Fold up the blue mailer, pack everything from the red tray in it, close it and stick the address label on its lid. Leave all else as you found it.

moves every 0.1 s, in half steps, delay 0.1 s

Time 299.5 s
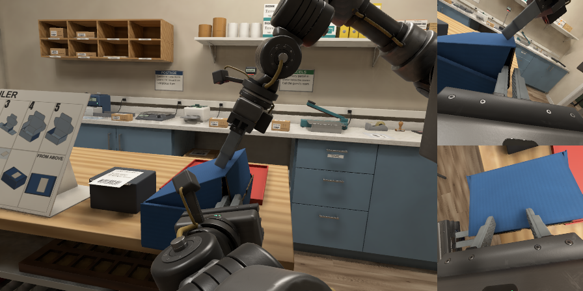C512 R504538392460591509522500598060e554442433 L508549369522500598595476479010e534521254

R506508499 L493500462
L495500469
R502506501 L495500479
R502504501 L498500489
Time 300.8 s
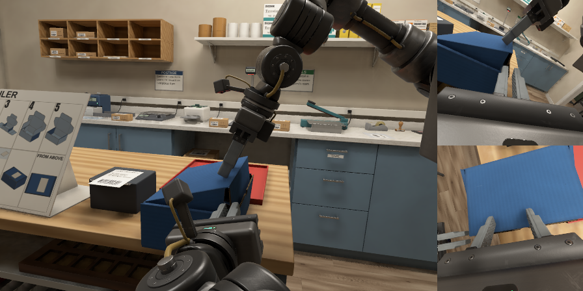C512 R506543391463592508522500598060e553445433 L507549361522500598595476479010e537519249

R506526499499500492500
R504524501
R504520501499500494500
R504516501
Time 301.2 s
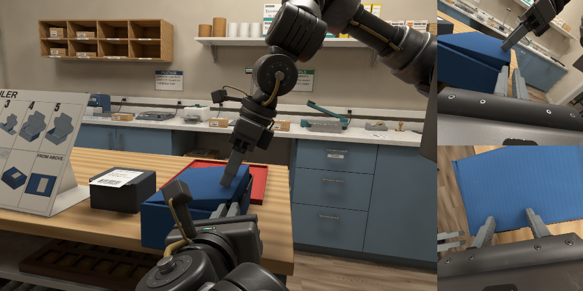C512 R507548391467594507522500598060e551448433 L507549361522500598595476479010e537519249

R502510501
hold
hold
hold
R502502501
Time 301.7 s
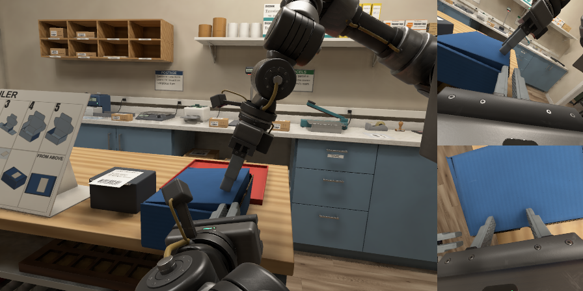C512 R507549391468594507522500598060e550450433 L507549361522500598595476479010e537519249

R502506501
R502510501500500497500
R502512501e499504494
R502512501
R501512498
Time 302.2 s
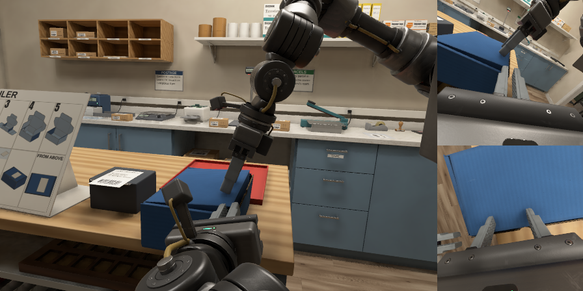C512 R507551391469595507522500598060e550451433 L507549361522500598595476479010e537519249

R501512498500500497500
R503514500 L499500502
hold
R503514500
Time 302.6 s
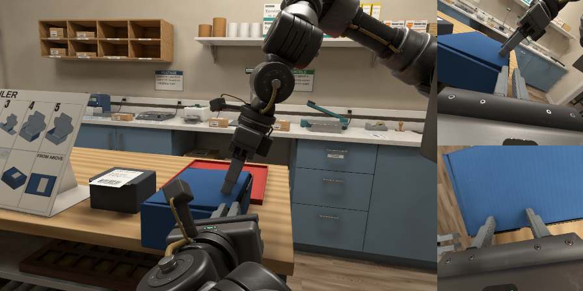C512 R507551391469595507522500598060e550451433 L507549361522500598595476479010e537519249

hold
hold
hold
hold
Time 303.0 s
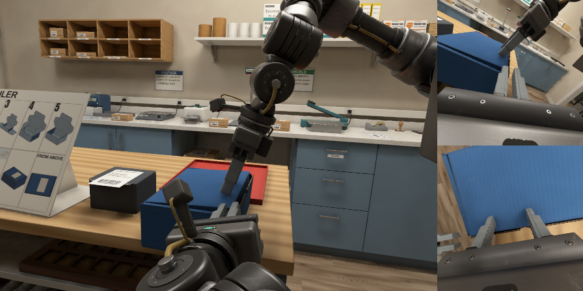C512 R507551391469595507522500598060e550451433 L507549362522500598595476479010e537519249

hold
hold
hold
hold
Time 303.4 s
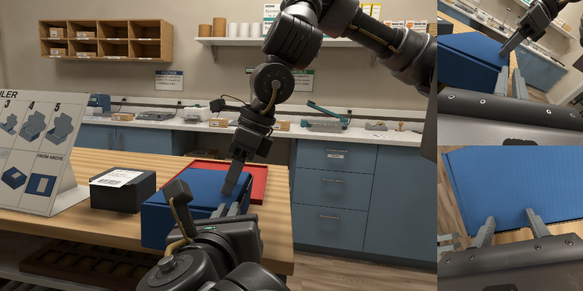C512 R508551391469595507522500598060e550451433 L507549362522500598595476479010e537519249

hold
hold
hold
R500508500
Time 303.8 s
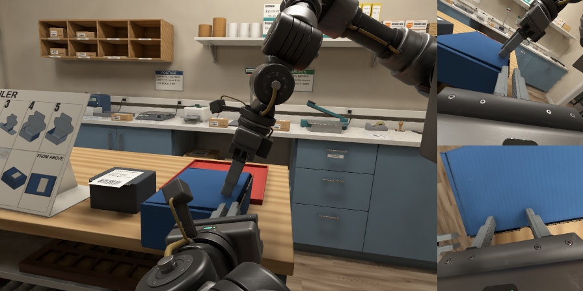C512 R508552391470595507522500598060e550451433 L507549362522500598595476479010e537519249

hold
hold
hold
hold
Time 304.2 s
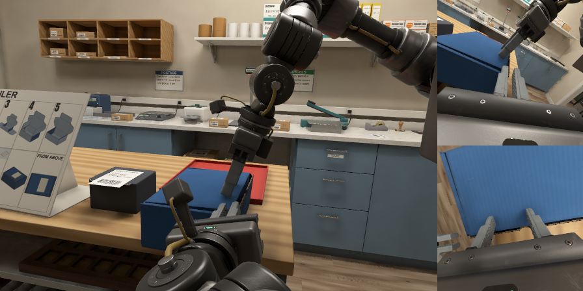C512 R508552391470595507522500598060e550451433 L507549361522500598595476479010e537519249

hold
hold
hold
hold
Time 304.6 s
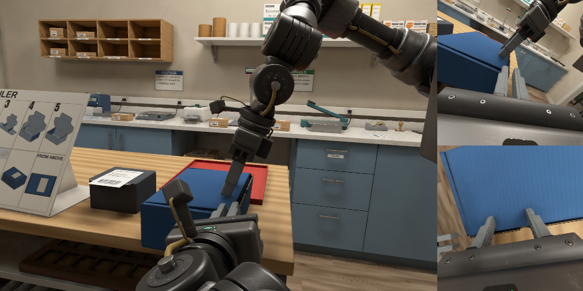C512 R508552391470595507522500598060e550451433 L507549362522500598595476479010e537519249

hold
hold
hold
hold
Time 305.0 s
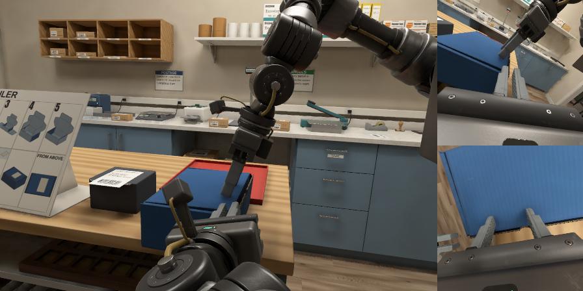C512 R508552391470595507522500598060e550452433 L507549362522500598595476479010e537519249

hold
hold
hold
hold
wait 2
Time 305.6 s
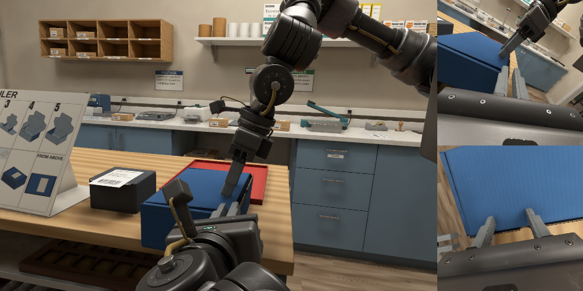C512 R508552391470595507522500598060e550452433 L507549362522500598595476479010e537519249

hold
hold
hold
hold
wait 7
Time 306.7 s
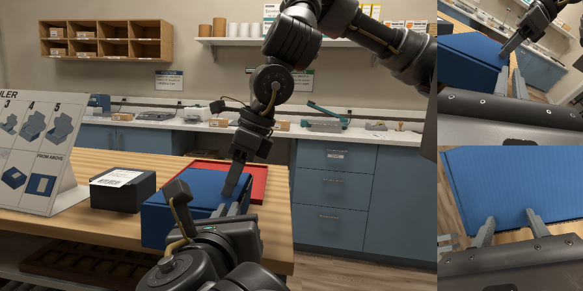C512 R508552391470595507522500598060e550452433 L507549362522500598595476479010e537519249

hold
hold
hold
hold
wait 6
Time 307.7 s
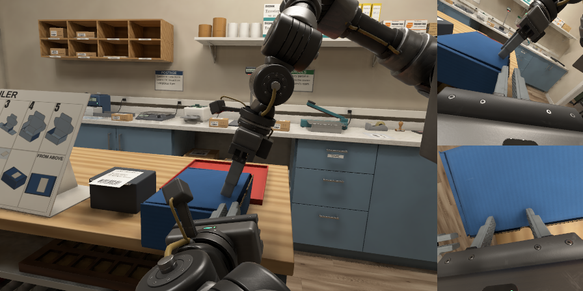C512 R508552391470595507522500598060e550452433 L507549362522500598595476479010e537519249

hold
hold
hold
hold
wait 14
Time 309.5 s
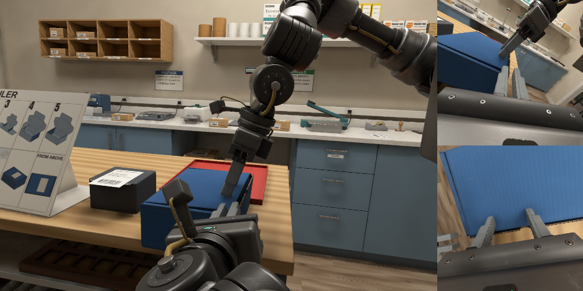C512 R508552391470595507522500598060e550452433 L507549362522500598595476479010e537519249

hold
hold
hold
hold
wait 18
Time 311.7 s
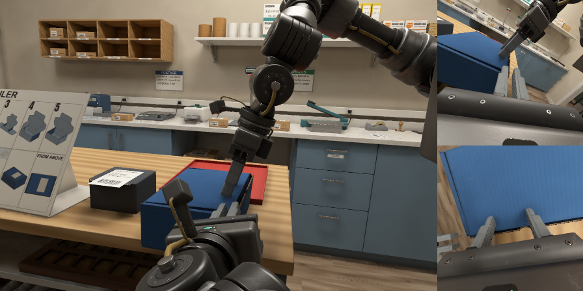C512 R508552391470595507522500598060e550452433 L507549362522500598595476479010e537519249

hold
hold
hold
hold
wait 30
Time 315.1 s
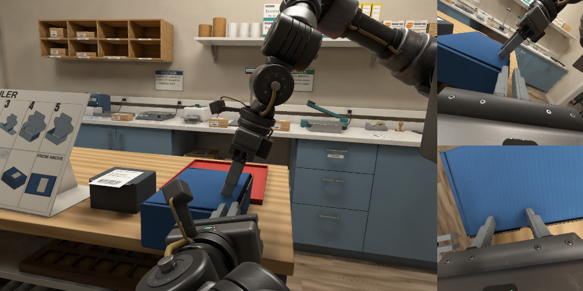C512 R508552391470595507522500598060e550452433 L507549362522500598595476479010e537519249

hold
hold
hold
hold
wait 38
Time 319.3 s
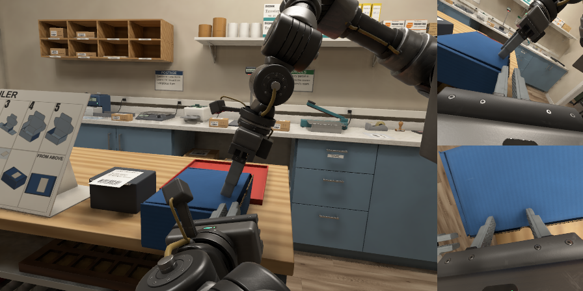C512 R508552391470595507522500598060e550452433 L507549362522500598595476479010e537519249

hold
hold
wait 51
R500502500
R500498500
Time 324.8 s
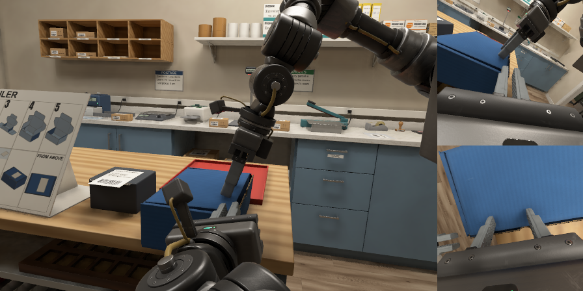C512 R508552391470595507522500598060e550452433 L507549362522500598595476479010e537519249

R499492502
R498484503
R498480503
R498480503
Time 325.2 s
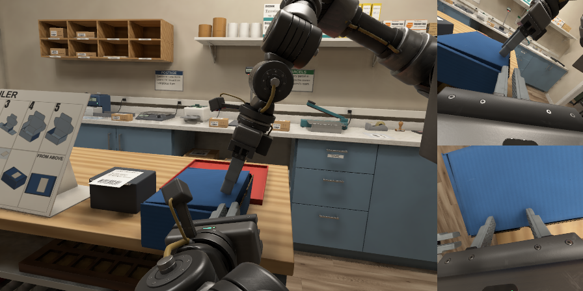C512 R508550391470595507522500598060e550451433 L507549362522500598595476479010e537519249

R498482503
R499486502
hold
hold
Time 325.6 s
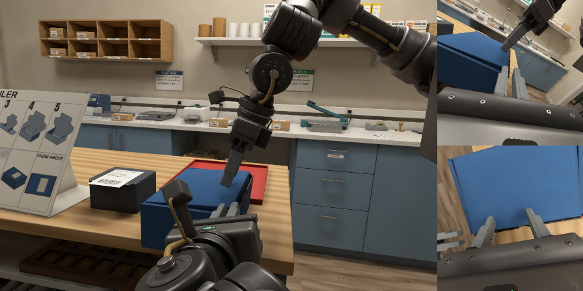C512 R507547391470595507522500598060e551448434 L507549362522500598595476479010e537519249

hold
R500504500
R500506500
R503512500
R504514498
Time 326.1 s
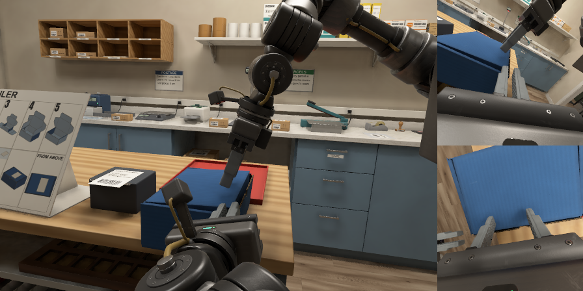C512 R507548391470595507522500598060e551449434 L507549362522500598595476479010e537519249

R504518498
R503516500
R502512501
R502508501
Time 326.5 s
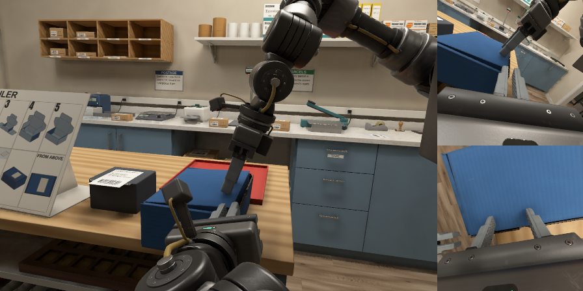C512 R508551391470595507522500598060e550451433 L507549362522500598595476479010e537519249

R502508501
hold
hold
hold
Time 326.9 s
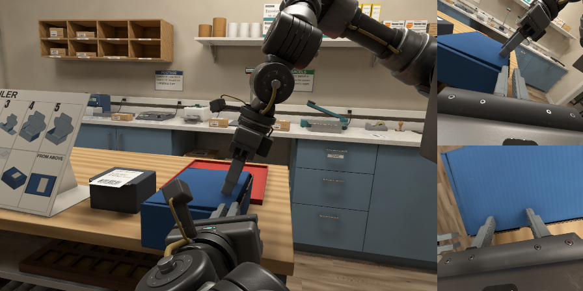C512 R508551391470595507522500598060e550451433 L507549361522500598595476479010e537519249

R502508501
R502512501
hold
hold
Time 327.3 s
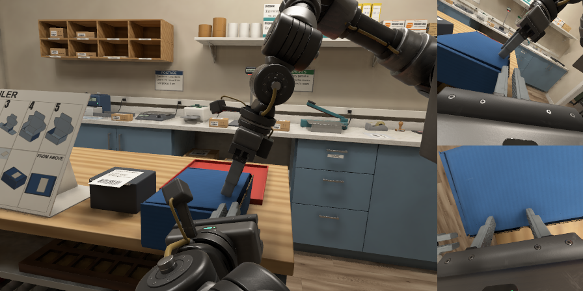C512 R508552391470595507522500598060e550452433 L507549362522500598595476479010e537519249

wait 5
R500510500
R500512500
R500514500
hold
hold
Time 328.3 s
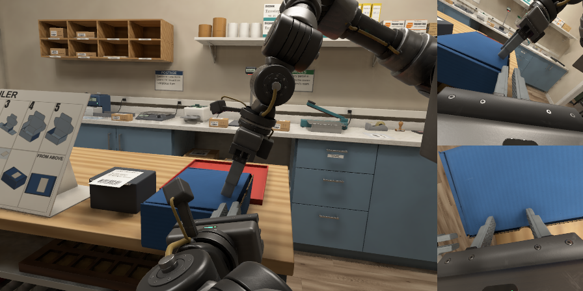C512 R508552391470595507522500598060e550452433 L507549362522500598595476479010e537519249

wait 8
R500510500 L494504501498500493505
R500504500 L490508503496500482516
R503498500 L485512504494500471500
R504490501 L482514504492500464511
